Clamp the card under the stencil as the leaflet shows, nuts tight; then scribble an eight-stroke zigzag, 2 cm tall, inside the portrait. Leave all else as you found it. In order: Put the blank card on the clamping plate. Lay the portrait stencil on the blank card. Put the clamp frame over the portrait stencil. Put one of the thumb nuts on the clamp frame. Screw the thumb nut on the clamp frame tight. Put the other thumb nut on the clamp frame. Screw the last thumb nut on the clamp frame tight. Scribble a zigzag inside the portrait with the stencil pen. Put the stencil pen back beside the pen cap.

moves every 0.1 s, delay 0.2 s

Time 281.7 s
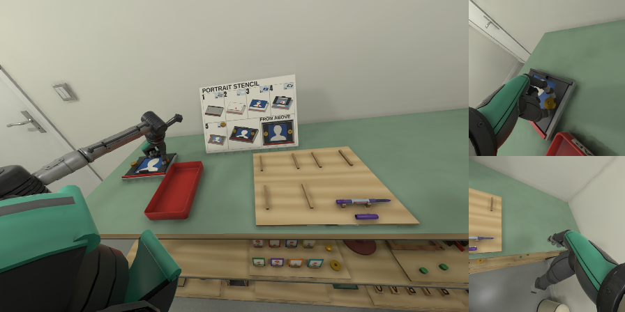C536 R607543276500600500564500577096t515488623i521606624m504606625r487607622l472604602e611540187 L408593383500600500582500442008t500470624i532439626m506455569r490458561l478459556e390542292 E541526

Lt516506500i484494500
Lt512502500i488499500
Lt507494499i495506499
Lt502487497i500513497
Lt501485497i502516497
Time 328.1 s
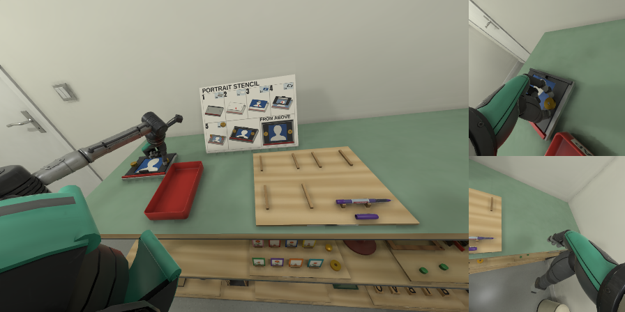C536 R607543276500600500564500577096t515488623i521606624m504606625r487607622l472604602e611540187 L408594383500600500582500442016t509475625i520432626m507456569r490459562l478459556e390542292 E541526

Lt502485497i500515497
Lt502483497i502516497
Lt498485497i502515496
Lt498485496i503515495
Lt497484496i503516495
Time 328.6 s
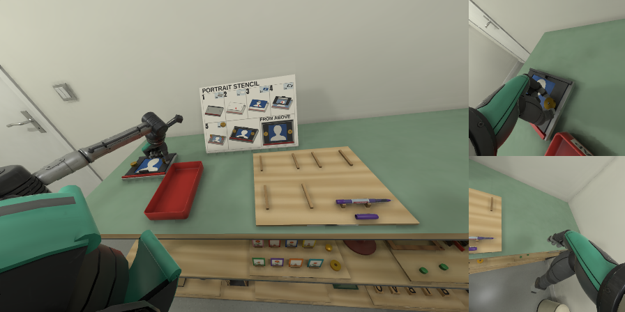C536 R607543276500600500564500577096t515488623i521606624m504606625r487607622l472604602e611540187 L408593383499600500582500442011t514472624i516436626m507456569r490459562l478459556e390542292 E541526

Lt497483496i504516495
Lt498482496i504516495
Lt499481497i503517495
Lt500481497i501517495
Li499517495
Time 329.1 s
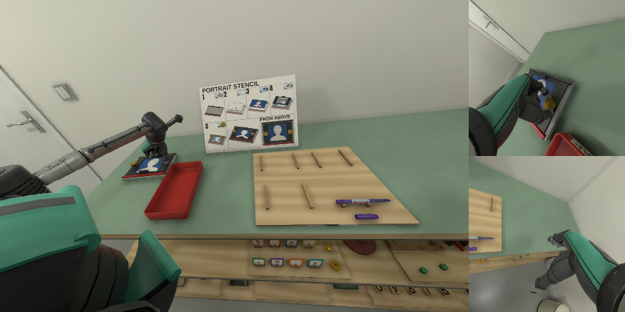C536 R607543276500600500564500577096t515488623i521606624m504606625r487607622l472604602e611540187 L408593383499600500582500442008t507470624i523438626m507456569r490459562l478459556e390542292 E541526

Lt504482497i498517495
Lt503491499i499510497
Lt498498500i502503499
Lt494502500i504498500
Lt497504500i502496500
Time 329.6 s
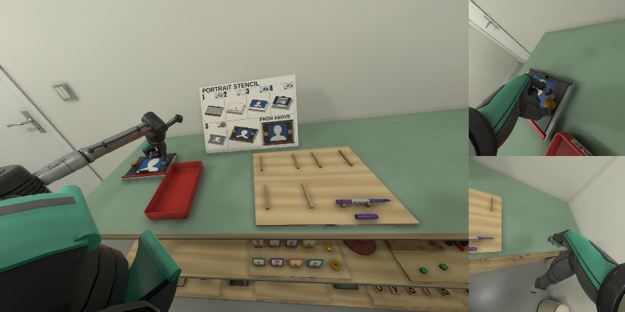C536 R607543276500600500564500577096t515488623i521606624m504606625r487607622l472604602e611540187 L408593383499600500582500442003t502467625i529441626m507456569r490459562l478459556e390542292 E541526

Lt503507500i496493500
Lt511508500i489492500
Lt515507500i486493500
Lt499499500i501501500
Lt500499500i501500500m500501502r500501502l500501502
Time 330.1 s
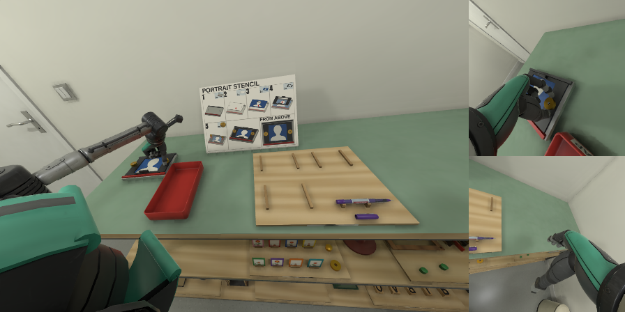C536 R607543276500600500564500577096t515488623i521606624m504606625r487607622l472604602e611540187 L408594383500600500582500442016t508475625i521433626m507456569r490459562l478459556e390542292 E541526

Lt504500499i497498499m499501505r500501504l501502503
Lt509502499i492496500
Ll501501502
Li497499500
hold
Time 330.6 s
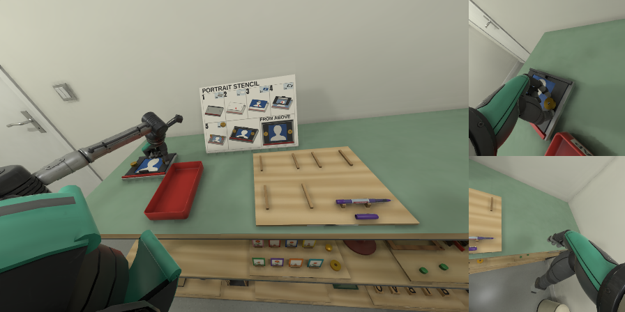C536 R607543276500600500564500577096t515488623i521606624m504606625r487607622l472604602e611540187 L408594383500600500582500442017t514475624i517430626m506457574r490460566l479461559e390542292 E541526

L500499500
hold
L500499501
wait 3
Lt500496500i499504500
Lt500495500i499505500
hold
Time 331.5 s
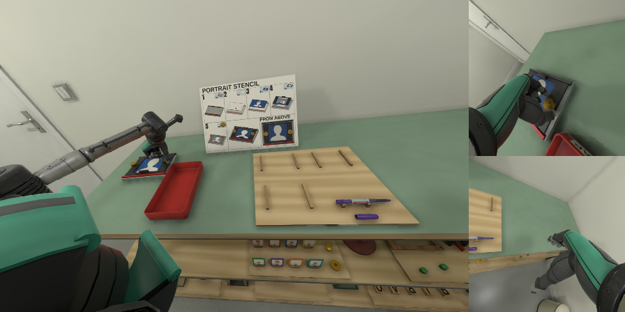C536 R607543276500600500564500577096t515488623i521606624m504606625r487607622l472604602e611540187 L408593384500600500582500442016t515475624i515431626m506457574r490460566l479461560e390542292 E541526

L500500499500499500500t500501500i500506500
Li500506500
Lt500499500i500502500
L500500500t501487497i502511496m500500499r500500499l500500499
Lt502474492i504523491m500500497r500500497l500500497
Lt504464485i506533483
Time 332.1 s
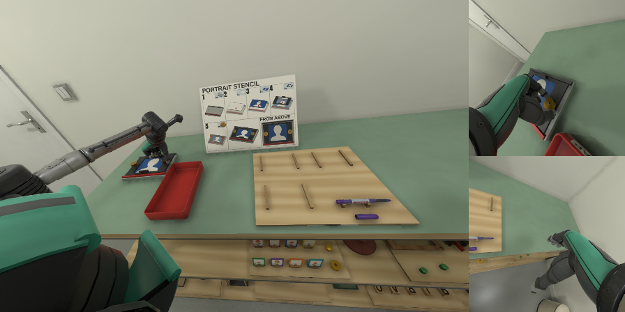C536 R607543276500600500564500577096t515488623i521606624m504606625r487607622l472604602e611540187 L408593384500600500582500443011t515473624i515437625m506457574r490460566l479461559e390542292 E541526

Li506532484m500500497r500500497l501500497
Lm500500497r500500497l501499497
Li506532484m500500497
Lm500500497r500500497l500500498
Lm500500497r500500497l500500498
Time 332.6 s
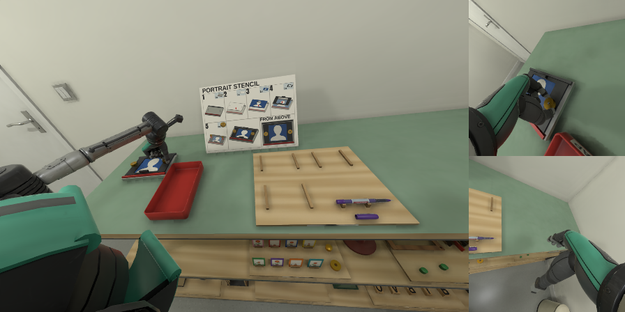C536 R607543276500600500564500577096t515488623i521606624m504606625r487607622l472604602e611540187 L408594384499600500582500443010t514472624i515438625m506456569r491460561l479460554e390542292 E541526

hold
Lm500500497r499499497l500499498
L500499500500505500500
L500499500500510500500t505466485m500500497
L500499500500513500500
L500499500500514499500m500499498r500498499l500499499
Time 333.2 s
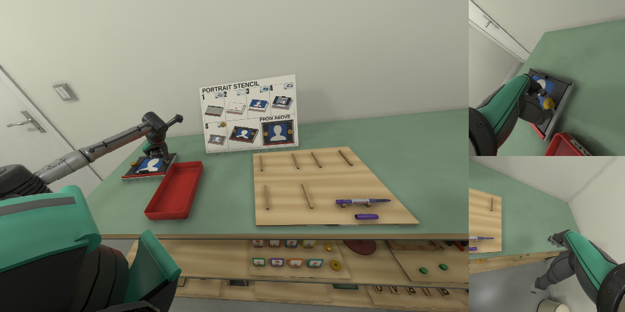C536 R607543276500600500564500577096t515488623i521606624m504606625r487607622l472604602e611540187 L408594384499600500578500438010t515472624i515437625m506456565r490459557l479459552e389542291 E541526

L500499500500514499500
L500499501501514500500
L500499501501514500500e495505489
L500499501500514500500
L500499501500514500500
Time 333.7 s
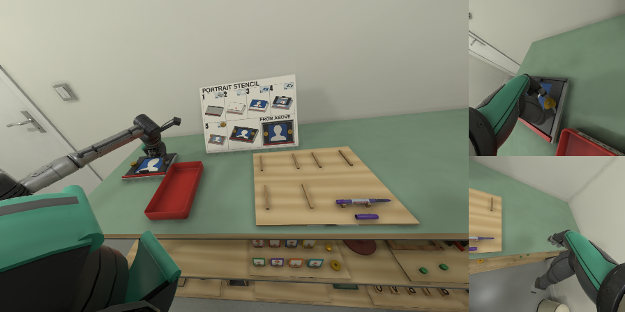C536 R607543276500600500564500577096t515488623i521606624m504606625r487607622l472604602e611540187 L408594384500600500561500421010t517472624i515438625m506455563r490458556l478458551e387543286 E541526

L500499501500514500500
L500499500501511500500
L501499501500508500500t500466485
L501500501500506499500
L501500501500505499500
